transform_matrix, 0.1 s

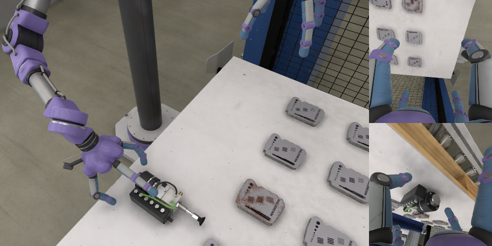R 609 -542 202, 41 23 -88, -18 97 17, 130, tips 0 -75 179, 146 0 157, 0 75 179, -146 0 157. L 735 -48 573, 0 0 -100, -47 -88 0, 195, tips 0 110 179, 110 0 179, 0 -110 179, -110 0 179. Camera 1048 -732 1007, -45 45 -77, 71 71 0
right matrix: -0.894 -0.178 0.411 0.609 -0.089 0.970 0.226 -0.542 -0.439 0.166 -0.883 0.202; gripper: 0.130; thumb: 0.000 -0.075 0.179; index: 0.146 0.000 0.157; middle: 0.000 0.075 0.179; ring: -0.146 0.000 0.157
left matrix: 0.882 -0.471 0.001 0.735 -0.471 -0.882 -0.002 -0.048 0.001 0.001 -1.000 0.573; gripper: 0.195; thumb: 0.000 0.110 0.179; index: 0.110 0.000 0.179; middle: 0.000 -0.110 0.179; ring: -0.110 0.000 0.179

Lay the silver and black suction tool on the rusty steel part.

right matrix: -0.897 -0.177 0.406 0.612 -0.092 0.971 0.221 -0.542 -0.433 0.161 -0.887 0.233; middle: 0.000 0.074 0.179
left matrix: 0.882 -0.471 0.000 0.735 -0.471 -0.882 -0.002 -0.048 0.001 0.002 -1.000 0.573
